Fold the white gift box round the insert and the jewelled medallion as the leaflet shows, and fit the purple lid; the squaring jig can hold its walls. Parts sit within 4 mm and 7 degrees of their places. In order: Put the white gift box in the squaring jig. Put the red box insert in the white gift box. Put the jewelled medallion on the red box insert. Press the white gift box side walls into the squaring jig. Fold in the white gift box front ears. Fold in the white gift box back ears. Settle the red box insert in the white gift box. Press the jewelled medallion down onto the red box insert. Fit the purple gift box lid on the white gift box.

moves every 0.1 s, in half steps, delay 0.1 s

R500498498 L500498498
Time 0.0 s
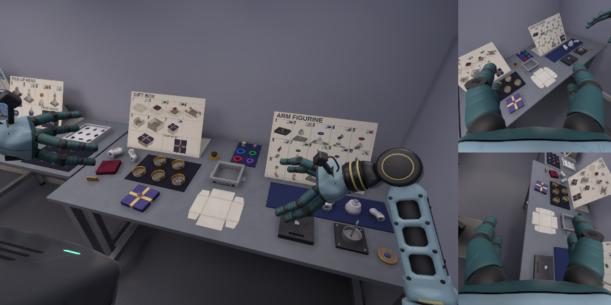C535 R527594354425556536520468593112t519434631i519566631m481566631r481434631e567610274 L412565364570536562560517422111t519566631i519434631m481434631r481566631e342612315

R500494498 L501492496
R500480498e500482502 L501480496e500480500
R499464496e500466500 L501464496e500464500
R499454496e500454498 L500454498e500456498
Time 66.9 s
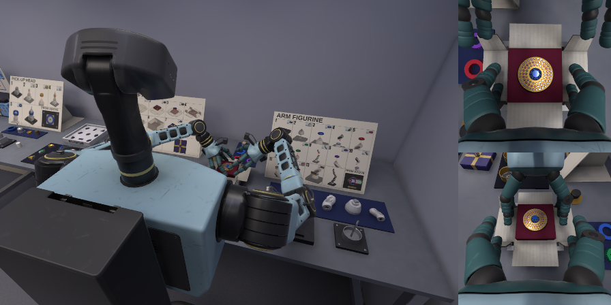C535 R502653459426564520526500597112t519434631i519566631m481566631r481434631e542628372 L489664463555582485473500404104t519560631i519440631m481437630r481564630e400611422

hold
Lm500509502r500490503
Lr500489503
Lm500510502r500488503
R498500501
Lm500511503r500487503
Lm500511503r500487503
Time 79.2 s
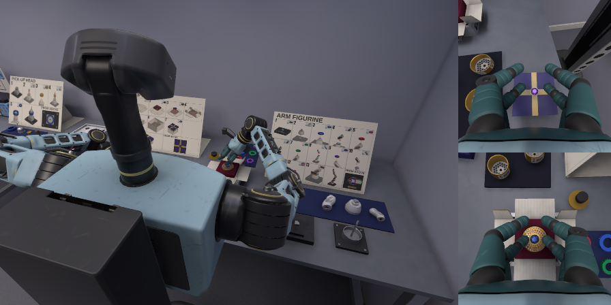C535 R488652463445582515527500596015t519484631i519516631m481519631r481484631e535622381 L403652425569564467457500410031t519523631i519476631m481477631r481523631e331589381

Rt500502500i500499500m500497500r500501500
Rt500505498i500491497m500493497r500509497
Rt500501500i500498500m500498500r500502500
hold
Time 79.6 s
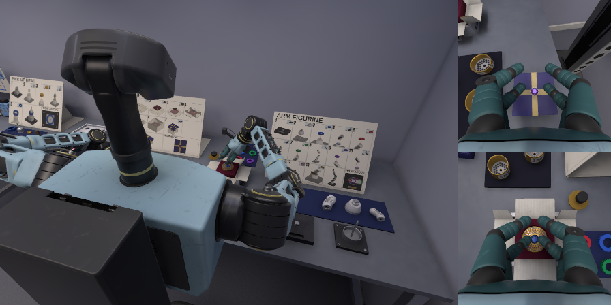C535 R488652463445582515527500596006t519489630i519511630m481512630r481489630e535622381 L403652425569564467457500410031t519523631i519476631m481477631r481523631e331589381

Rm500501501
hold
Ri500501500
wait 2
R501510496502500500500
R501520496
R501528494
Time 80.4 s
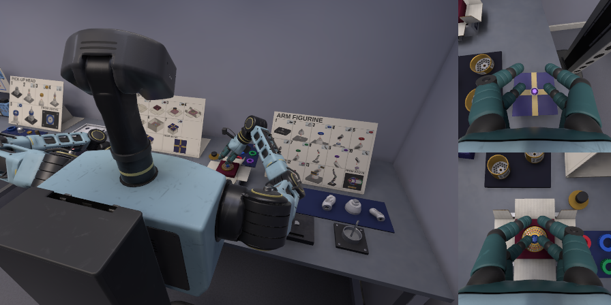C535 R488652463445582515527500596007t519488631i519512631m481512631r481488631e535622381 L403652425569564467457500410031t519523631i519476631m481477631r481523631e331589381

R503528495
R503528495
R503526495 L500502498
R501524494 L501522496
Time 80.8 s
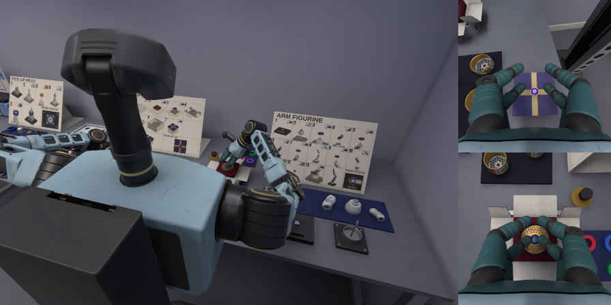C535 R488657463445582516527500596007t519488631i519512631m481512631r481488631e535624380 L403652425569564467457500410031t519523631i519476631m481477631r481523631e331589381

R501530496 L500546498
R502536499 L502562499
R502540499r500498501 L502564500
R502546499r500497502 L501556502
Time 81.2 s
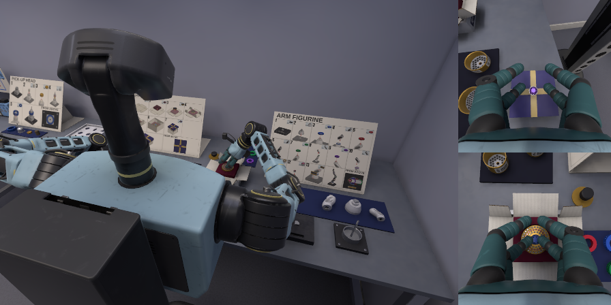C535 R488657462445582517527499596007t519488631i519512631m481512630r481490630e534624380 L403657425569564467456500410031t519523631i519476631m481477631r481523631e331591383

R502552499 L501544502t500494500i500507500m500506500r500494500
R502558499m500500502r500496503 L503530503i500511500m500510500r500490500
R504558499m500501503r500495504 Lt500494500i500506500m500505500r500495500
R502546499r500495504 L503506503t500494500i500506500m500505500r500495500
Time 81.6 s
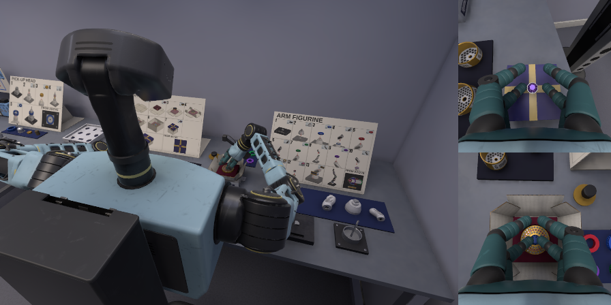C535 R488660462445582517527498596007t519488631i519512631m481511630r481490629e534625379 L403665424569564467456500410022t519519631i519481631m481480631r481519631e332595384

Rr500496503 Lt500498499i500503499m500502499r500497499
Lt500496498i500507497m500507497r500492497
R501506496 Lt500496497i500509496m500510496r500490496
R500492498m500501501
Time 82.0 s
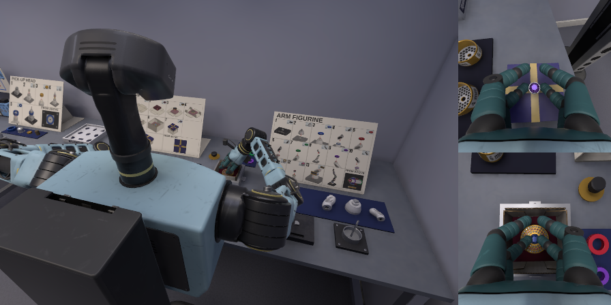C535 R489665462445582516527500596007t519488631i519512631m481512632r481489632e533626379 L403666425569564467457500410012t519515630i519487631m481484631r481516631e332595384

R500474498500500502500 Lt500498499
R502454499501500504500r500496501
R505438495m500500499r500499499
R514434491503500505500r500502498
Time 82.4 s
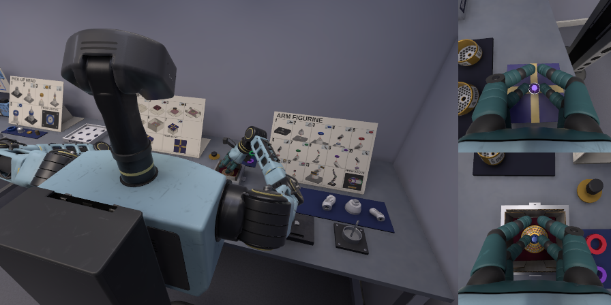C535 R489662462444582516527500596007t519488631i519512631m481513633r481486633e534626379 L403666425569564467457500410001t519511628i519494628m481484630r481516631e332595384

R525434490502500507500 L501496496
R538444489502500509500 L500486498
R542456488503500513500t500494500i500506500m500505500r500496500 L500474498
R547468485503500513500t500483500i500517500m500517500r500483500e533496483 L500452498
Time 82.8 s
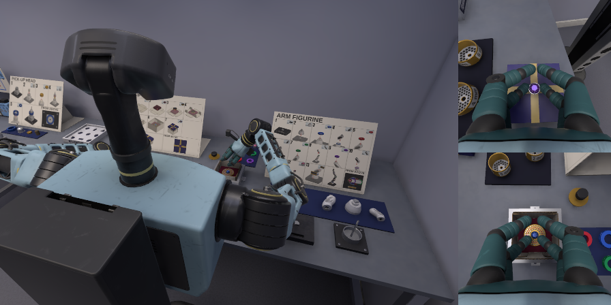C535 R492652461442580517527499596007t519488631i519512631m481512631r481487631e537624378 L403666425569564467457500410001t519511629i519494627m481484630r481516631e332594384

R545476484505500514500t500472500i500529500m500528500r500472500 L500436498
R534484488503500511500t500465500i500536500m500536500r500464500 L502426499
Rt500462499i500540499m500540499r500460499 L502430499
Rt500474500i500530499m500530499r500470499 L500450498
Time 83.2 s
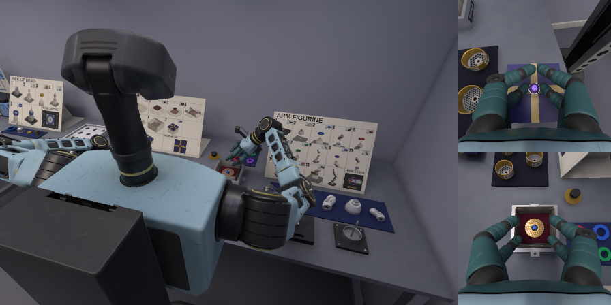C535 R498648459437575519527499596058t519462632i519536632m481536632r481464632e542624375 L403657425569565467457500410001t519511629i519494627m481484630r481515631e331590382

Rt500484499 L500472498
hold
hold
Rm500501500
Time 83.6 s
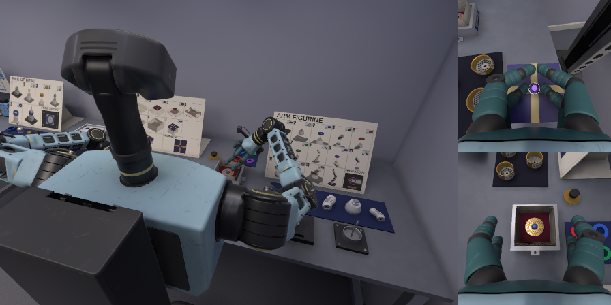C535 R499647459436574519527499596112t519434631i519565631m481565631r481435631e543624375 L403651425569564467457500410001t519511629i519494627m481484630r481515631e331588381

hold
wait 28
R516496483500508502500 L514480503500490500500
R533492465501516502500 L527464509500478500500
R558486438504530507500 L546452515500464500500
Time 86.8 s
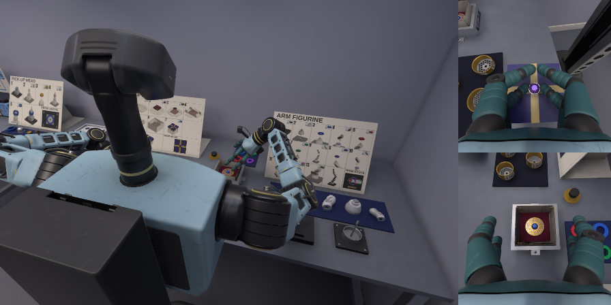C535 R500647459436574520529500596112t519434631i519566631m481566631r481434631e543624374 L404650426570564468458500409001t519511629i519494627m481484630r481515631e330588381

R577480414506538510500 L563452521500456500500
R591476399505546512500 L578464527500452500500
R596474394505548512500 L589478534500450500500
R596476392505550512500 L594490537500450500500
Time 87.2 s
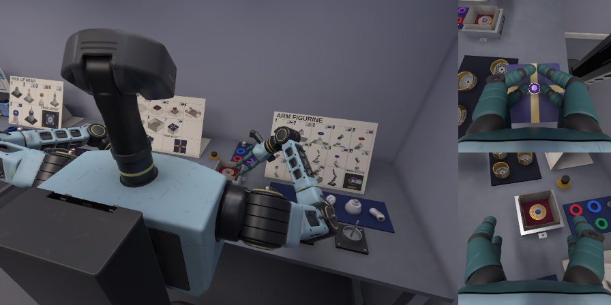C535 R512644446438570536549498587112t519434631i519566631m481566631r481434631e553630358 L414644430575565484480499402001t519511629i519494627m481484630r481515631e330584379

R593476395505548512500 L598496538502448500500
R580480408504542509500 L598498538502448499500
R561482426502532507500 L598496538502448499500
R538488454 L598496538503448497500
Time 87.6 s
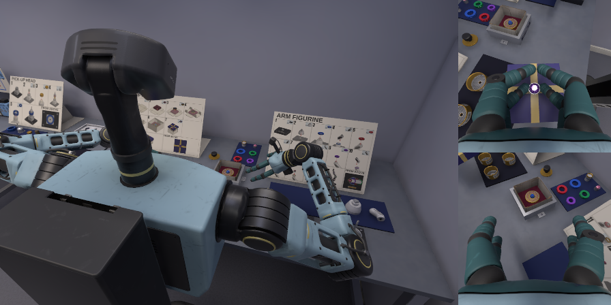C535 R526640431446565553570499572112t519434631i519566631m481566631r481434631e562631333 L429644436575566505507499400001t519511629i519494627m481484630r481515631e331590383

L600496539502448499500e539566561
L600496539502448499500
L602494539502448499500i500499500
L600494539502448499500
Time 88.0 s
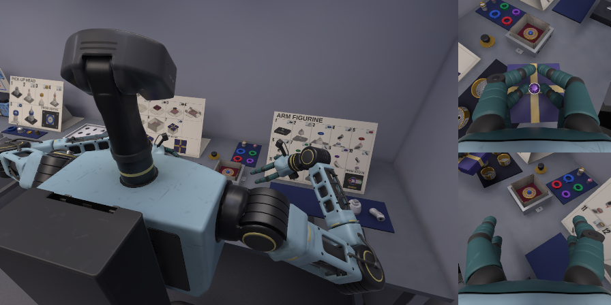C535 R529639428449565556574500568112t519434631i519566631m481566631r481434631e564629325 L444644443571566525533499406001t519511629i519494627m481484630r481515631e336600391

L600494539504446499500
L599494541504446499500
L599496541504446499500
L597498540502446499500
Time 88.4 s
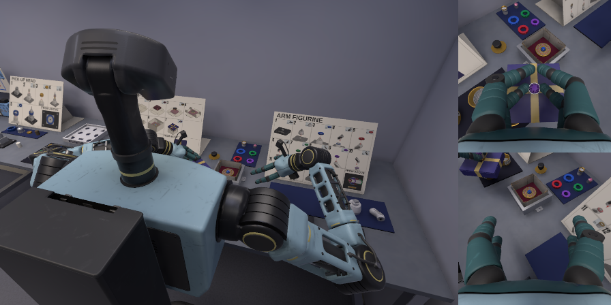C535 R530639427449565556574500568112t519434631i519566631m481566631r481434631e564629325 L459643450562566543558500418001t519511629i519493627m481484630r481515631e350613403

L596500538502446499500
L596506538502446499500e648550542
L594512535502448499500
L594520535502448500500
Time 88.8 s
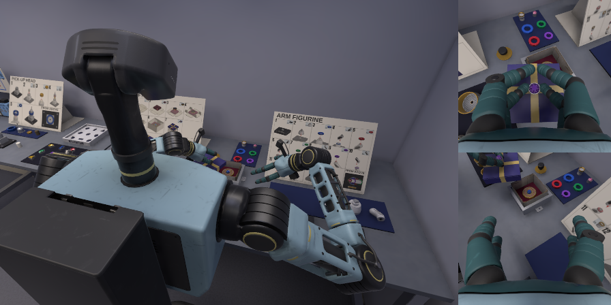C535 R530639427449565556574500568112t519434631i519566631m481566631r481434631e564629325 L474644457548565559578499438002t519511629i519493627m481484630r481515631e371624411

L591524532502448500500
L584526529502452500500
L570524523504460501500
L546516513504474501500
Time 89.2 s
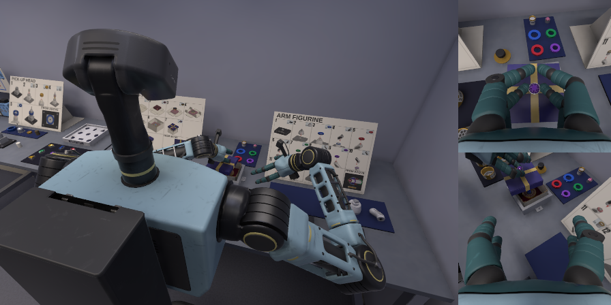C535 R530639427449565556574500568112t519434631i519566631m481566631r481434631e564629325 L488648463530565570592500461002t519511629i519493627m481484630r481515631e395628414

L523508506502486500500
hold
hold
hold
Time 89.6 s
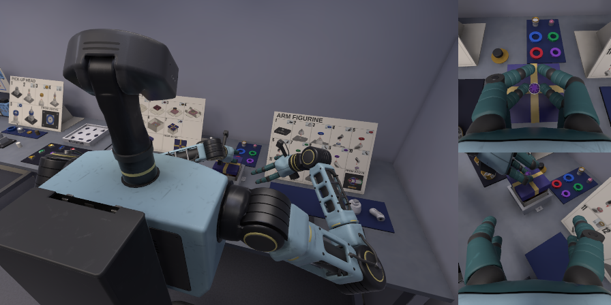C535 R530639427448565556574500568112t519434631i519566631m481566631r481434631e564629325 L493650464524565572595500469002t519511629i519493627m481484630r481515631e405629413

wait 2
L496500499
R496500499 L494498499
hold
L494498499
R496498499500502500500
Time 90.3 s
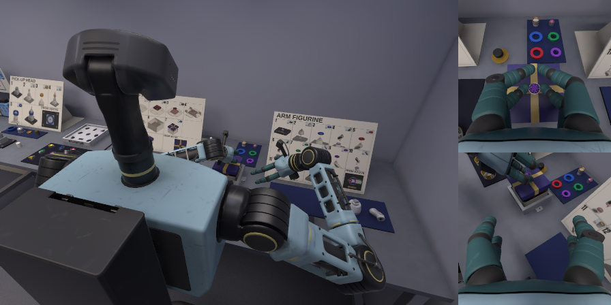C535 R530640427448565556574500568112t519434631i519566631m481566631r481434631e564629325 L492650464524565573595500469002t519511629i519493627m481484630r481515631e405629413

hold
hold
hold
hold
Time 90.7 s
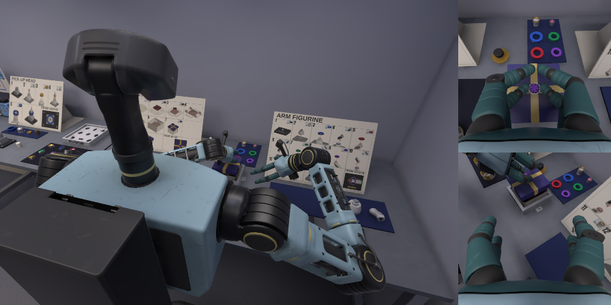C535 R530639428449565557574500567112t519434631i519566631m481566631r481434631e564629325 L492650464523565573595500469002t519511629i519493627m481484630r481515631e405629413

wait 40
L498504500500498498500
L500510502
L500516502
L500516500
L498518500e501514488
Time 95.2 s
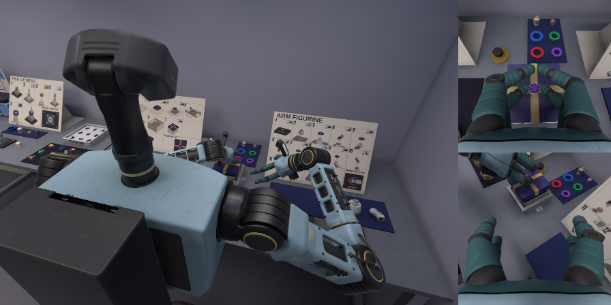C535 R530639428449565556574500567112t519434631i519566631m481566631r481434631e564629325 L492652464523564573595500470002t519511629i519493627m481484630r481515631e405629412

L498518500e502518484
L496518499
L499520498
L499522498
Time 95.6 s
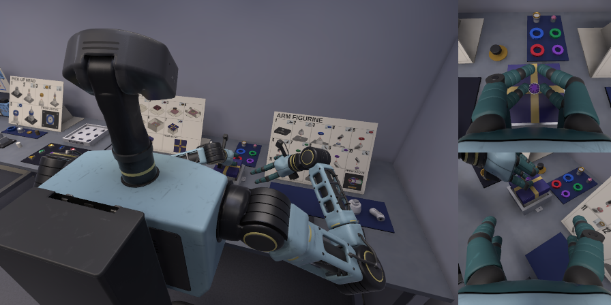C535 R530639428449565557574500567112t519434631i519566631m481566631r481434631e564629325 L492655464523565573595500470002t519511629i519493627m481484630r481515630e405631410

L499522498
L496516499
R499498498 L496508499
hold
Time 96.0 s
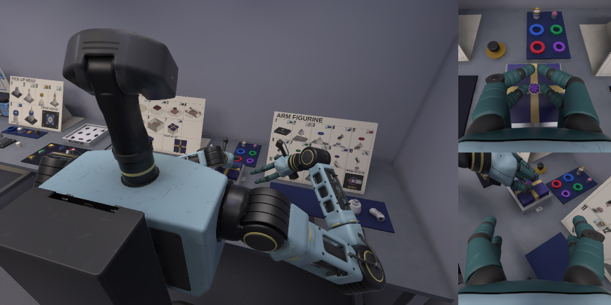C535 R530639428449565557574500567112t519434631i519566631m481566631r481434631e564629325 L492658464523564573595500470002t519511629i519493627m481484630r481515630e405633409

hold
L498502500
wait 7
L498500500
hold
L498498500t500504502i500495502m500503499r500496499
Lt500511502i500486503m500494500r500506500
Lt500516502i500480503m500488500r500512500
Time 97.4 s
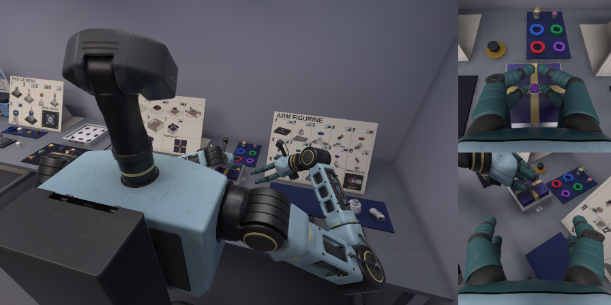C535 R530639427449565557574500567112t519434631i519566631m481566631r481434631e564629324 L492658464523564573595500470003t519512629i519493628m481484630r481516630e405633409

Lt500513501i500483502m500488500r500513500
Lm500490501
Lm500495501
Lm500499500r500501500
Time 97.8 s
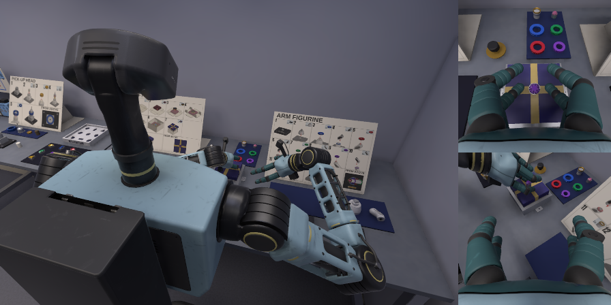C535 R530639427449565556574500567112t519434631i519566631m481566631r481434631e564629324 L492658465523565573595500470036t519527631i519474631m481473631r481527631e405633409

L497496497
L495482495
L492464490
L478452480500506500500
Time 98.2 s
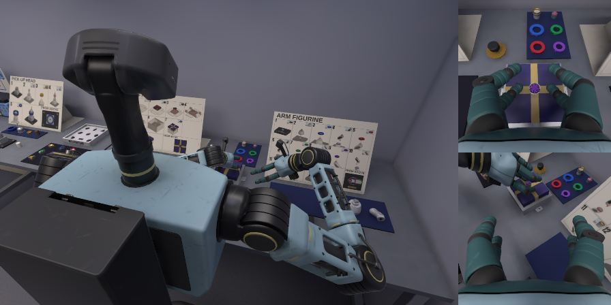C535 R530639427449565556574500567112t519434631i519566631m481566631r481434631e564629324 L492657464523564573595500470039t519528631i519472631m481472631r481528631e405633409

L460450472500512500500
L430458458500522500500e406498506
L403466450500532500500t500507500i500493500m500494500r500506500e370496499
L384474443500538500500t500515500i500485500m500485500r500515500e342488488
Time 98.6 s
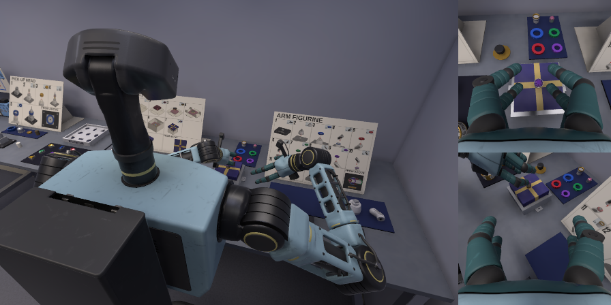C535 R530639427449565556574500567112t519434631i519566631m481566631r481434631e564629324 L488650461527564571594500465039t519528631i519472631m481472631r481528631e399633410

L376478441500540500500t500514500e331478475
L375478439500540500500r500510500
L381478440500540502500i500495500m500495500
L398482446500534502500
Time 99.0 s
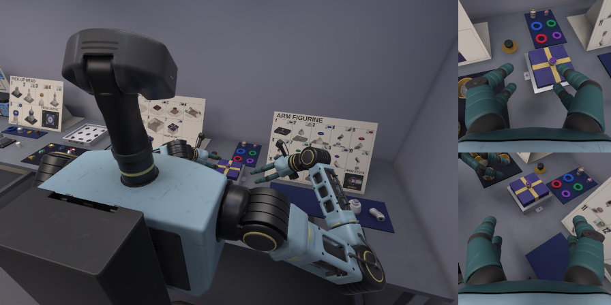C535 R529639427449565556574500567112t519434631i519566631m481566631r481434631e564629324 L470646452542564565584499446066t519542631i519459631m481459631r481541631e373630407

L420486458500528502500
L451492474
L475494486
hold
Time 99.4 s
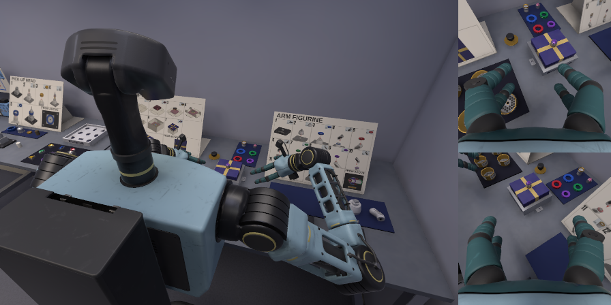C535 R529639427449565557574500567112t519434631i519566631m481566631r481434631e564629324 L456643445551564557574500433069t519543631i519457631m481457631r481543631e353622401

hold
hold
L498500500
hold
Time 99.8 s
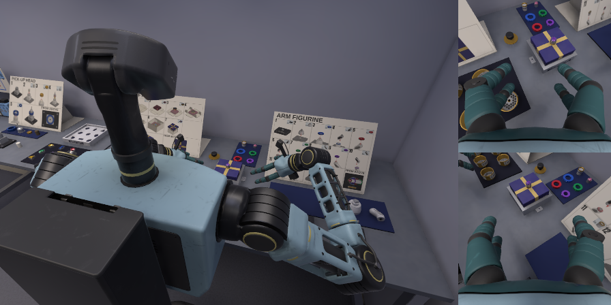C535 R530639428449565556574500567112t519434631i519566631m481566631r481434631e564629325 L455643444552564556573500432069t519543631i519457631m481457631r481543631e352621400

hold
hold
hold
hold
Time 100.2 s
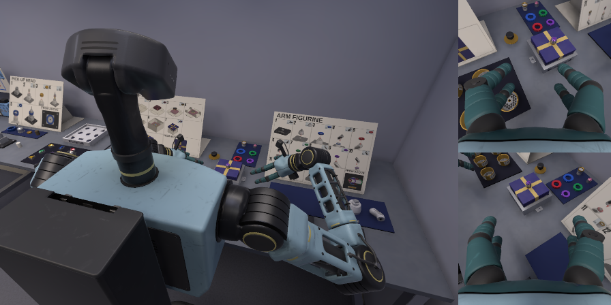C535 R529639428449565556574500567112t519434631i519566631m481566631r481434631e564629324 L455643444552564556574500432069t519543631i519457631m481457631r481543631e352621400

hold
hold
hold
hold
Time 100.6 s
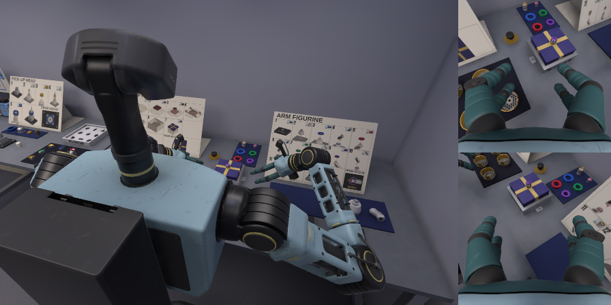C535 R529639428449565556574500567112t519434631i519566631m481566631r481434631e564629324 L455643444552564556574500432069t519543631i519457631m481457631r481543631e352621400

done
